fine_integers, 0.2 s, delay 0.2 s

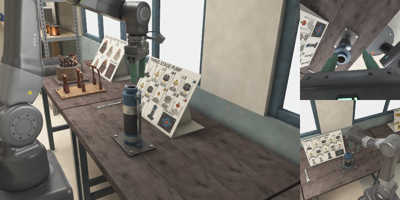R 492 98 307, 0 0 -100, -77 -64 0, 66. Base. Camera 32 -769 606, 47 80 -37, 86 -51 0
49174,9794,30659,-28402,13398,-18,6616,0,0,0

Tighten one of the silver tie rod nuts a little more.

48384,6764,35414,-28399,13406,-26,8036,-3,-14,1
